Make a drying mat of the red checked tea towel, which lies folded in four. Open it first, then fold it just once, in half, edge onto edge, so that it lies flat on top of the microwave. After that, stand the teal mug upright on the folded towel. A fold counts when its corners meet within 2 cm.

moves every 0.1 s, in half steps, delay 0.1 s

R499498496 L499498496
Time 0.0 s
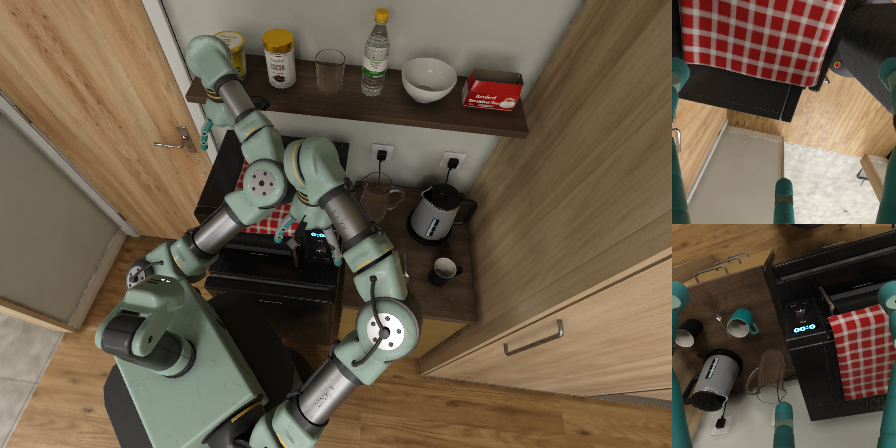C559 R494664343500600500439500579142t500418647i571541647m429541647e524629284 L442662409500600500561500421142t500582647i571459647m429459647e472634354

L497498496
L487500496499498504500
L469506497495498509500
L447512497489494516500e498520535
L422516496484492523500e495530552
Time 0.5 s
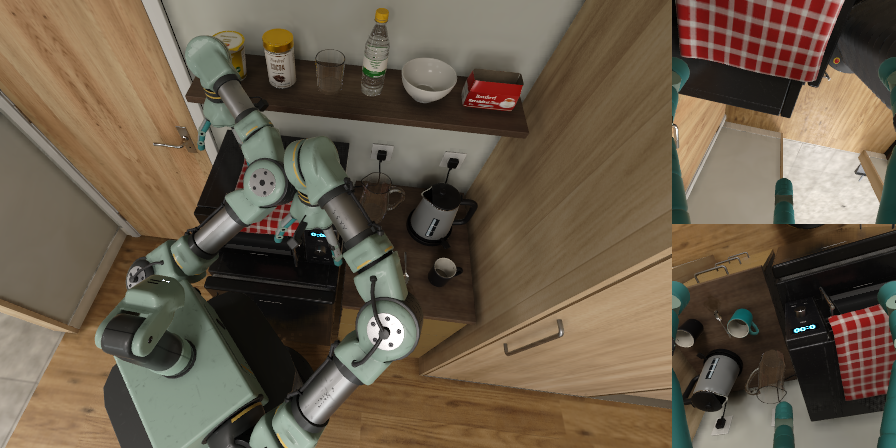C559 R494664343500600500439500579142t500418647i571541647m429541647e524629284 L439663409497600499562501421142t500582647i571459647m429459647e472634355

L401516489477490530500e491540567
L383516480472488535500e487550575
L370510466463484541500e481560587
L363500451455480546500e474572596
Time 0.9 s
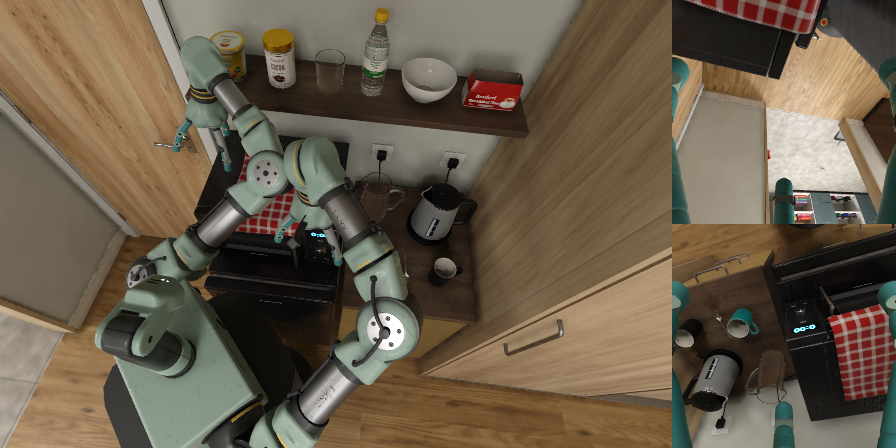C559 R494664343500600500439500579142t500418647i571541647m429541647e524629284 L419667406477596481567501426142t500582647i571459647m429459647e470642368

L362482433446476548500e467580599
L372464417437470548500e457592603
L391444401433462544500e445598603
L422426392428454541500e433604601
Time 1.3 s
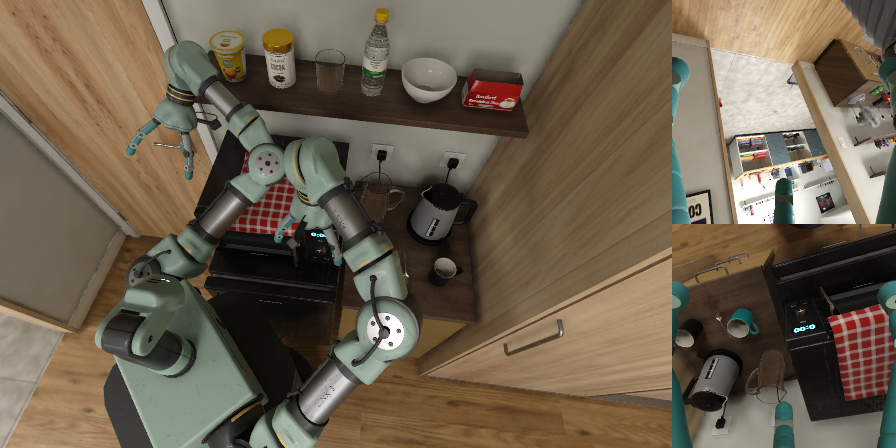C559 R494664343500600500439500579142t500418647i571541647m429541647e524629284 L396662393459574446579498438142t500582647i571459647m429459647e463656386

L457414386431444535500e419604596
L496410387438434527500e404602590
L531416391451426519500e391592582
L562432402468420512500e381578572
